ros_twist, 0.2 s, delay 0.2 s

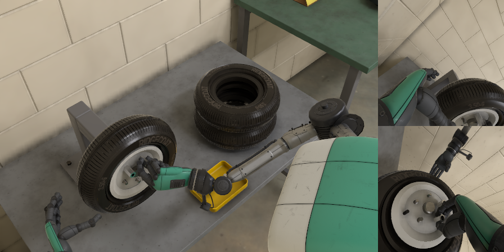R 586 -76 304, 99 -16 1, 16 97 18, 7, tips 13 36 123, 25 59 126, 5 57 125, -10 43 56, -22 42 51. L 646 126 275, 19 -98 -1, -98 -19 1, 96, tips 15 21 118, 21 -115 119, 4 -115 120, -13 -116 117, -28 -113 96. Base. Camera 25 358 1208, 45 -50 -74, -77 -64 -4

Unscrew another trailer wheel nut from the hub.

right_twist: {linear: {x: 0.000, y: 0.000, z: -0.002}, angular: {x: 0.08, y: -0.01, z: 0.00}}
right_gripper: {position: 0.009}
right_thumb: {thumb_x: 0.000, thumb_y: -0.040, thumb_z: 0.010}
right_index: {index_x: 0.006, index_y: 0.030, index_z: 0.005}
right_middle: {middle_x: -0.001, middle_y: 0.020, middle_z: 0.005}
right_ring: {ring_x: 0.000, ring_y: 0.000, ring_z: 0.000}
right_little: {little_x: 0.000, little_y: 0.000, little_z: 0.000}
left_twist: {linear: {x: 0.000, y: 0.000, z: 0.000}, angular: {x: 0.00, y: 0.00, z: 0.00}}
left_gripper: {position: 0.096}
left_thumb: {thumb_x: 0.000, thumb_y: 0.000, thumb_z: 0.000}
left_index: {index_x: 0.000, index_y: 0.000, index_z: 0.000}
left_middle: {middle_x: 0.000, middle_y: 0.000, middle_z: 0.000}
left_ring: {ring_x: 0.000, ring_y: 0.000, ring_z: 0.000}
left_little: {little_x: 0.000, little_y: 0.000, little_z: 0.000}
cmd_vel: {linear: {x: 0.000, y: 0.000}, angular: {z: 0.00}}
